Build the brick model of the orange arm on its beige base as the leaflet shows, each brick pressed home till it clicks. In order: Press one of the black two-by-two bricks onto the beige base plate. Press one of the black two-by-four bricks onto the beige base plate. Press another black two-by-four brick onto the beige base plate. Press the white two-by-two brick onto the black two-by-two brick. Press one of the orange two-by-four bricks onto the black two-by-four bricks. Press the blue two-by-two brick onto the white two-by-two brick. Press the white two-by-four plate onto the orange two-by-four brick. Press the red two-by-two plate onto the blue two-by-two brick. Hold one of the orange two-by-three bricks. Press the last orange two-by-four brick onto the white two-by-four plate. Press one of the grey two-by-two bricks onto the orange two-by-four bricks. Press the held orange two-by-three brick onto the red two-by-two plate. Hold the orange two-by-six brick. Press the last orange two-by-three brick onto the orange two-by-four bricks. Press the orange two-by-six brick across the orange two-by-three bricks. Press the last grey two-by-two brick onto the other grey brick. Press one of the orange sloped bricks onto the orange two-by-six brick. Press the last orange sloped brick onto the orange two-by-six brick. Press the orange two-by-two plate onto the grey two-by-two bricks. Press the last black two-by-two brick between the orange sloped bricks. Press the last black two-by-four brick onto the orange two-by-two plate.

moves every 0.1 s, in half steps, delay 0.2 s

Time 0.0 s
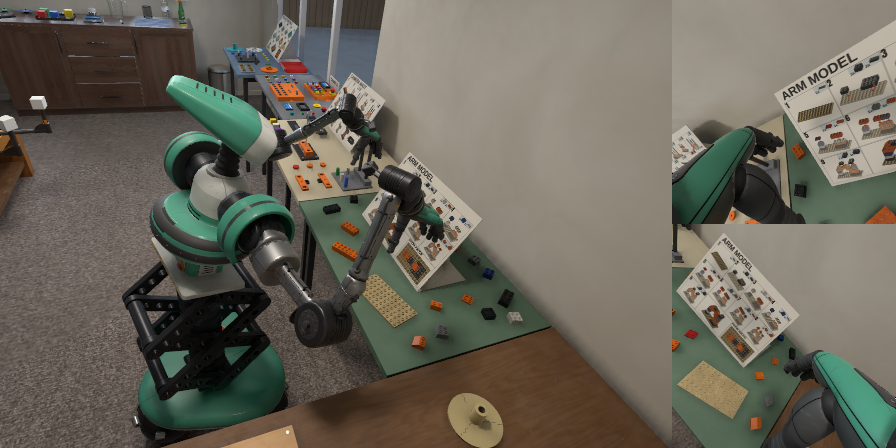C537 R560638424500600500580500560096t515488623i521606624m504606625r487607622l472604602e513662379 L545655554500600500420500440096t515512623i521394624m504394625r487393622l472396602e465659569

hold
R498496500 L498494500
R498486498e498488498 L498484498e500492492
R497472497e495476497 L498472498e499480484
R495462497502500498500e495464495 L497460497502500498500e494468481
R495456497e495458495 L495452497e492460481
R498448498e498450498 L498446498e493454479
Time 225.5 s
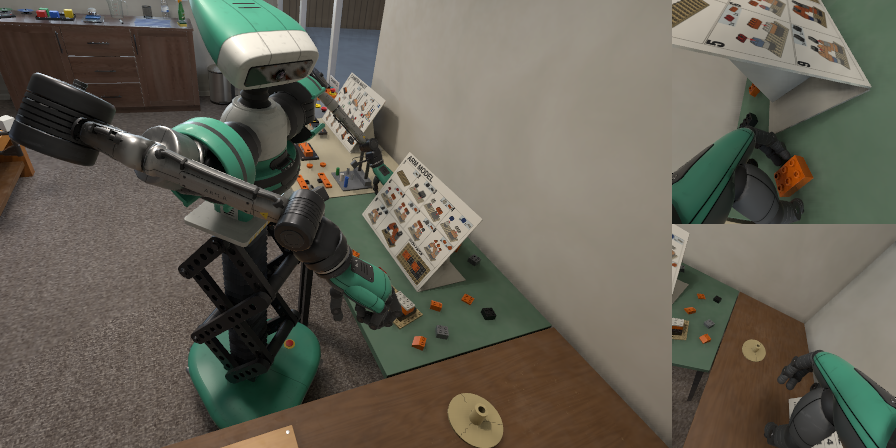C537 R524622352500600500600500498050t515514624i524579625m507579625r490541566l479539559e420558369 L574715590513598517429497571051t515486624i524420625m506421626r490460566l478461560e491611597

hold
Lt500497500i500503500m500503500
Lt500495500i500505500m500505500
Lt500495500m500505500
Lt500496500i500505500m500505500
Lt500496500i500505500m500505500
Lt500496500i500505500m500505500
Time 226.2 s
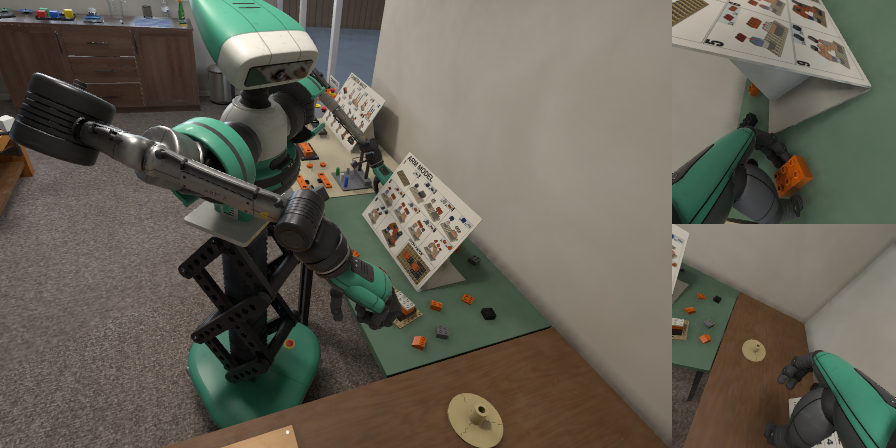C537 R524622352500600500600500498050t515514624i524579625m507579625r490541566l479539559e420558369 L574715590513598517429497571041t515481624i524425625m506426625r490460566l478461560e491611597

Lt500496500i500504500m500505500
Lt500496500i500504500m500505500
Lt500496500i500504500m500506500
Lt500501500i500505500m500501500
Lt500489498i499504499m500505498r500500499l501500499
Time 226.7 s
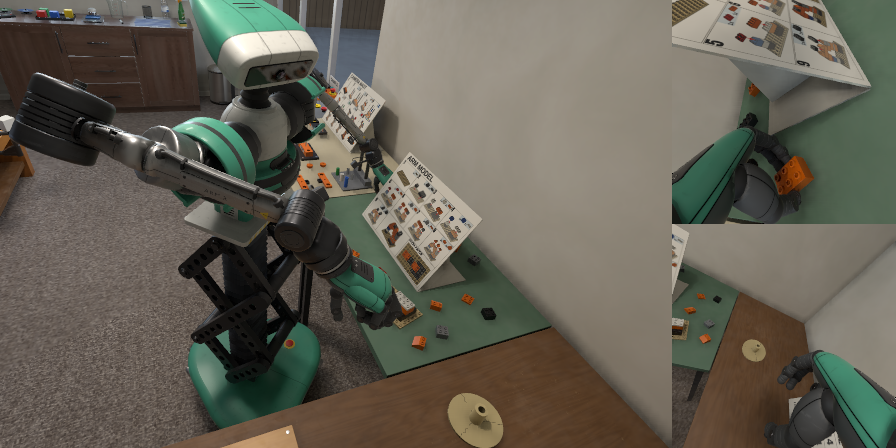C537 R524622352500600500600500498050t515514624i524579625m507579625r490541566l479539559e420558369 L574715590513598517429497571030t515477625i524432625m506433626r490460566l478461560e491611597

Lt502476493i499509497m499510495r500500497l501500497
Lt503466488i498512496m499514494
Lt503469489i498513496m499514494r500500497l501500497
Lt503469489i498515496m500516494r500500497l501499497
Li499515495r500500497
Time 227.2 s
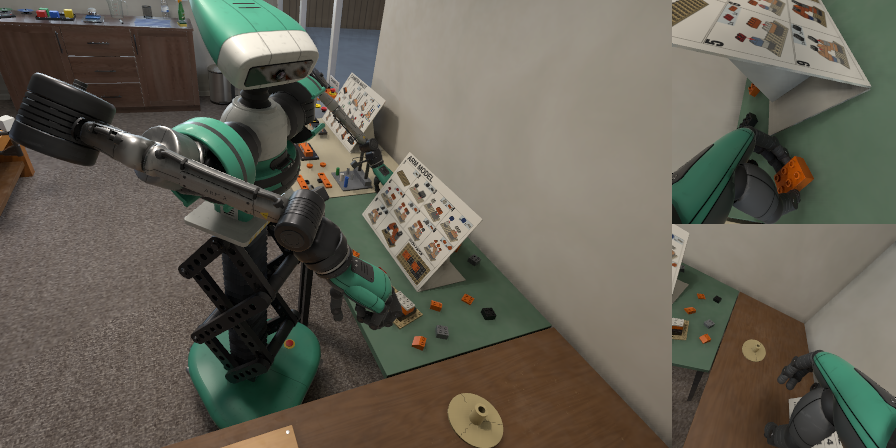C537 R524622352500600500600500498050t515514624i524579625m507579625r490541566l479539559e420558369 L574715590513598517429497571026t515474624i523433625m506434625r490460564l479461557e491611597

Lr500500497l500500498
Lm499516493r500499497l500500498
L500496502
L498490502
L493482504r500499498l500499499e482496502
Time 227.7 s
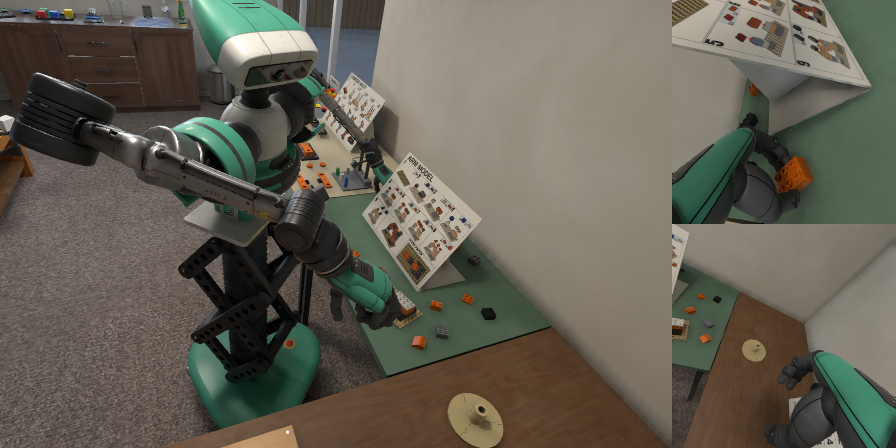C537 R524622352500600500600500498050t515514624i524579625m507579625r490541566l479539559e420558369 L574715590513598517429497571026t515475624i524434625m507434625r490460559l479460553e491611597

L488478503
L475474499
L464470493r499499499l500499499
L450468488
L440466480
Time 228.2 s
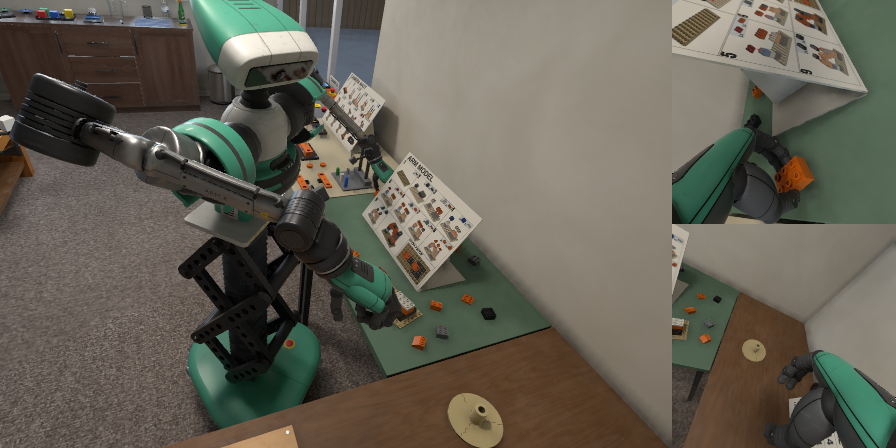C537 R524622352500600500600500498050t515514624i524579625m507579625r490541566l479539559e420558370 L570710590513598517429497571026t515475624i524434625m507434625r490459557l478459552e483607598

L431462476
L427456473e427458485
L426450469
L427448465
L438450466
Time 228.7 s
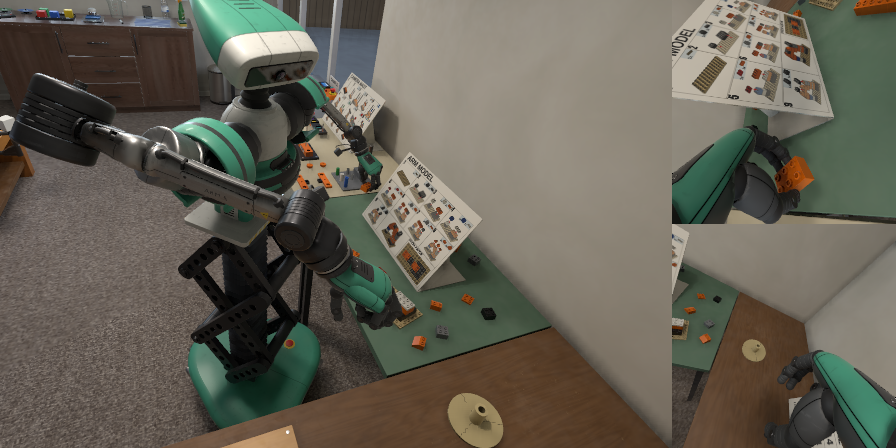C537 R524622352500600500600500498050t515514624i524579625m507579625r490541566l479539559e420558370 L551698583513598518429497570026t515475624i524434625m507434625r490458556l478458551e465595595

L451456470
L464466475
L474478483e482472481
L488490492
hold
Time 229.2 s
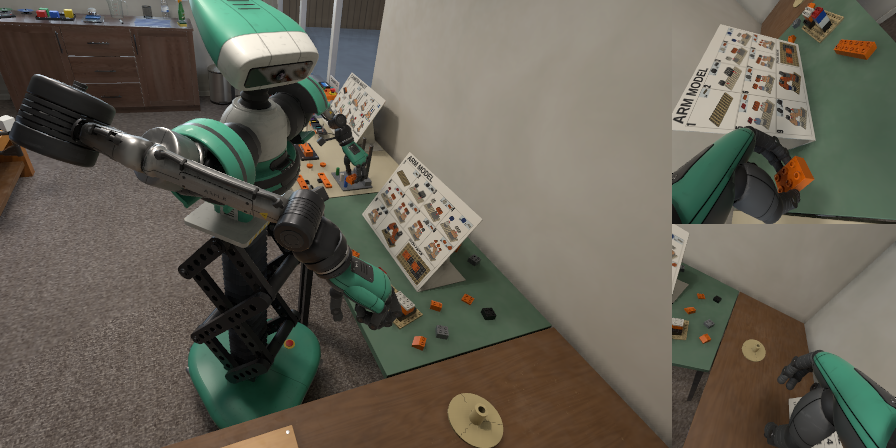C537 R524622352500600500600500498050t515514624i524579625m507579625r490541566l479539559e420558370 L539687576513598518429497570026t515475624i524434625m507434625r490458556l478458551e453584587

L500500500
hold
hold
B500500503
B500499507
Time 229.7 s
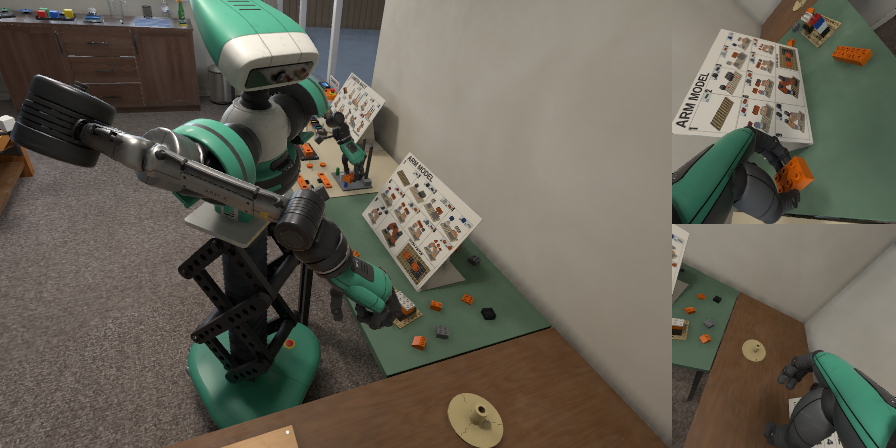C537 R524622352500600500600500498050t515514624i524579625m507579625r490541566l479539559e420559370 L537687576513598517429497571026t515475624i524434625m507434625r490458556l478458551e453583587

Lt504469488r500499499 B500498512
B500497517
B499496522
B499496527
B499495532
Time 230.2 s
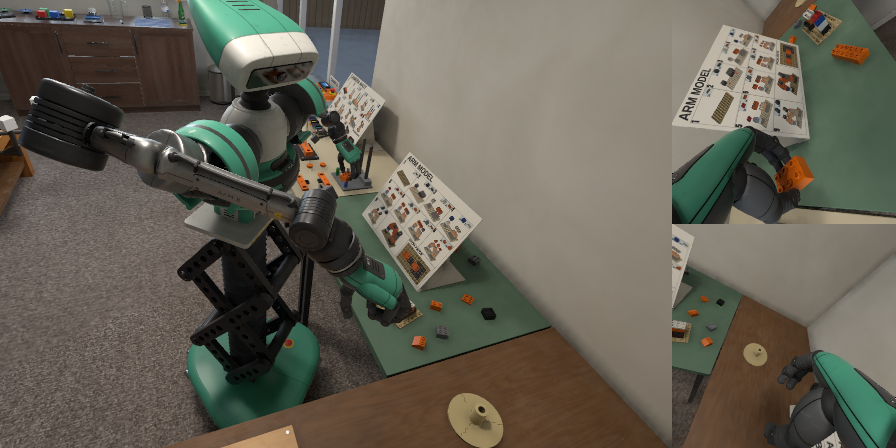C537 R531622355500600500600500504050t515514624i524579625m507579625r490541566l479539559e425559367 L530687579512598518425497566026t516474624i524434625m507434625r490457556l478458551e447583586

B500494537
B499493542
B499493546
B499492551
B500492555
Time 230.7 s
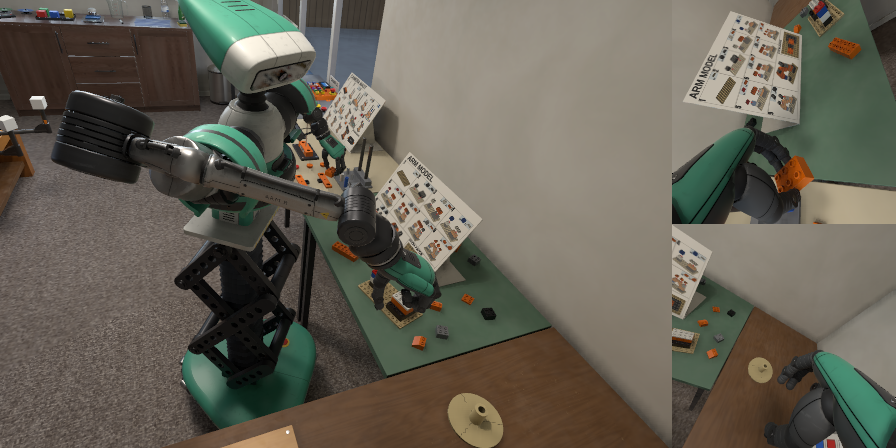C537 R545622363500600500598500518050t515514624i524579625m507579625r490541566l479539559e439559360 L514687585509598520417497555026t516474624i524434625m507434625r490457556l478458551e429583580

B499491558
B499490562
B499490566
B499489569
B499489572
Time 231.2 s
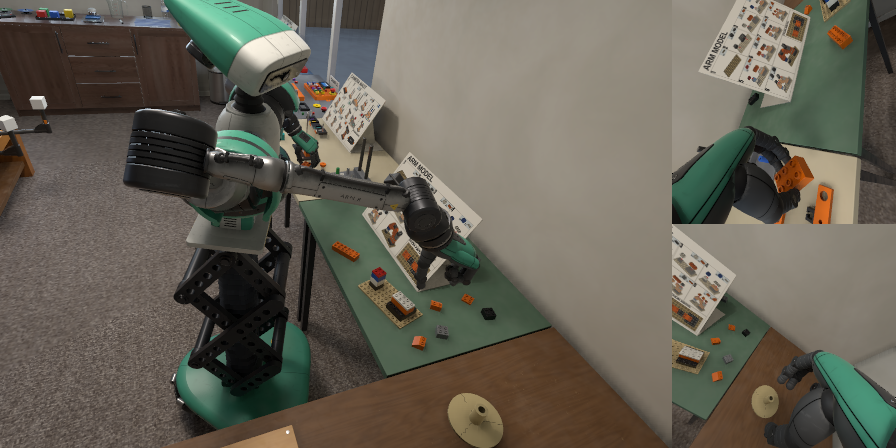C537 R566622381500600500592500539050t515514624i524579625m507579625r490541566l479539559e464559354 L486687590505598521406497535026t516474624i524434625m507434625r490457556l478458551e405583566

B499488575
B499488577
B499487579
B499487581
B499487583
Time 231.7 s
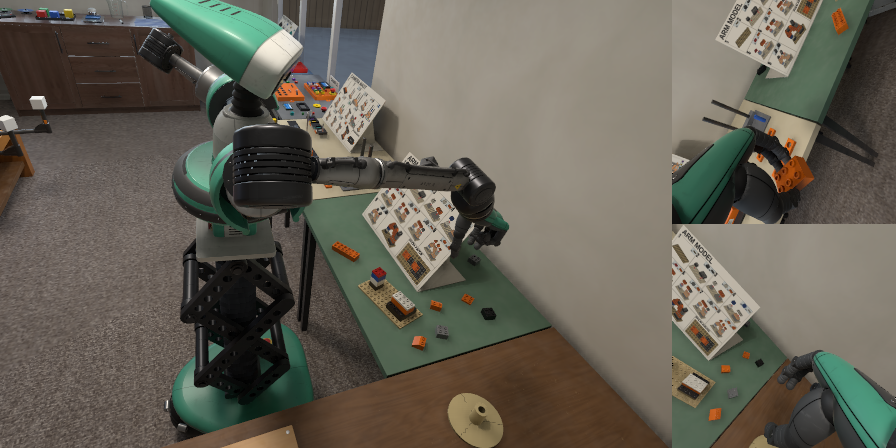C537 R586622409500600500577500564050t515514624i524579625m507579625r490541566l479539559e495559354 L450687587498598521400497507026t516474624i524434625m507434625r490457556l478458551e379583541

B499487585
B499487586
B499487586
B499486587
B499486587
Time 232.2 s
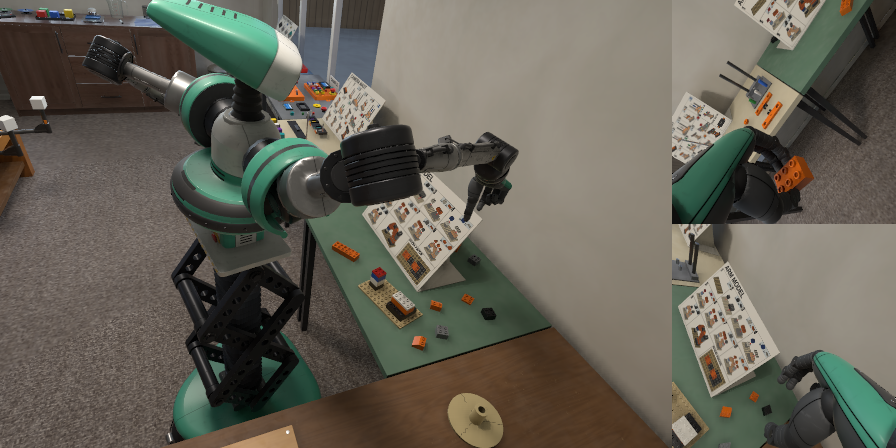C537 R598622450500600500550500586050t515514624i524579625m507579625r490541566l479539559e529559365 L409687569491598520404497472026t516474624i524434625m507434625r490457556l478458551e359583505

B499486587
B499486586
B499487585
B499487584
B499487583
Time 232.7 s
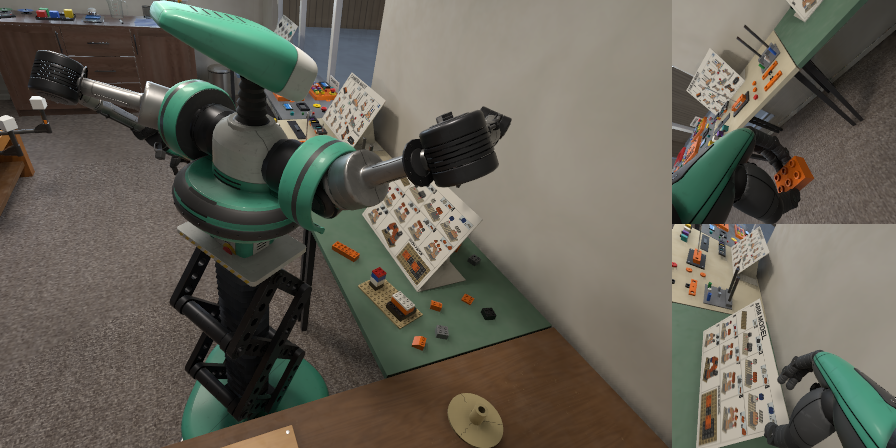C537 R597622485500600500523500597050t515514624i524579625m507579625r490541566l479539559e558559386 L381687544486598516416497446026t516474624i524434625m507434625r490457556l478458551e352583464

B499487582
B499488580
B499488577
B499488574
B499488572
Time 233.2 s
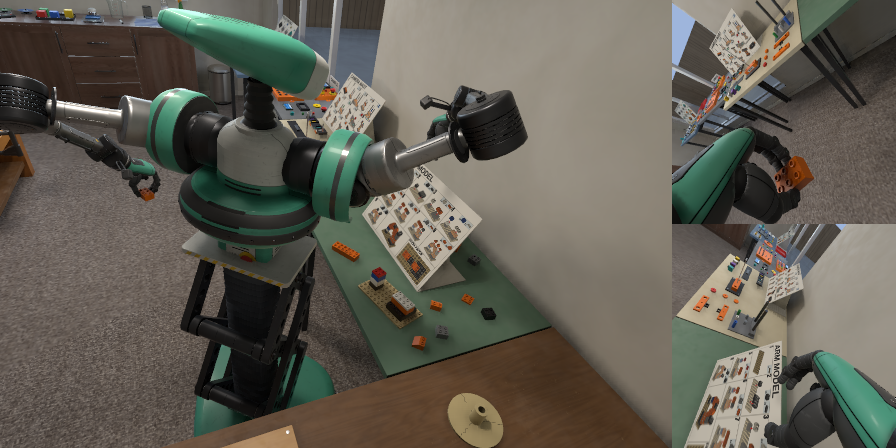C537 R584622523500600500490500599050t515514624i524579625m507579625r490541566l479539559e578559414 L360687508481598511439497421026t516474624i524434625m507434625r490457556l478458551e358583426

B500489569
B500490565
B499491562
B499491559
B499491554
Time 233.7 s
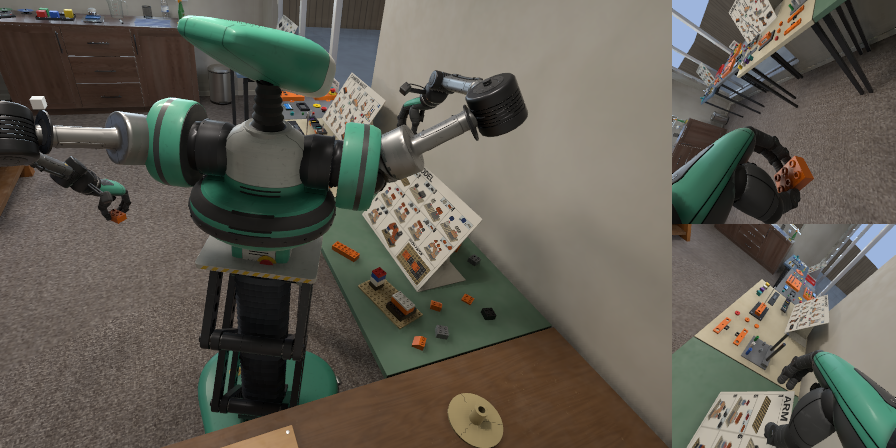C537 R568622545500600500467500595050t515514624i524579625m507579625r490541566l479539559e587559441 L353687480479598506458497409026t516474624i524434625m507434625r490457556l478458551e371583397

B499492550
B499493546
B499493541
B499494536
B500495532
